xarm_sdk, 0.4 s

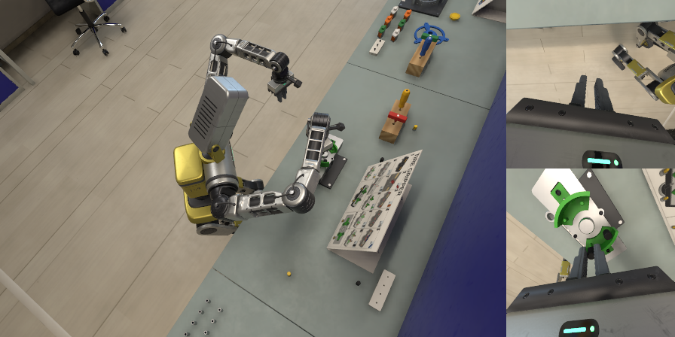R 454 -53 167, 1 0 -100, 32 -95 0, 14. L 375 241 197, -1 0 -100, -86 -51 0, 16. Base. Camera 210 -689 1316, -2 48 -88, 97 -19 -13
right.set_servo_cartesian([453.9, -52.6, 166.7, 179.7, -0.6, 18.4])
right.set_gripper_position(107)
left.set_servo_cartesian([375.4, 241.1, 197.4, 179.8, 0.3, -59.7])
left.set_gripper_position(124)
base.move(0.0, 0.0, 0.0)

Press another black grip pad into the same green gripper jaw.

right.set_servo_cartesian([453.4, -52.5, 156.2, 179.7, -0.6, 18.4])
right.set_gripper_position(0)
left.set_servo_cartesian([375.4, 241.3, 197.3, 179.8, 0.3, -59.7])
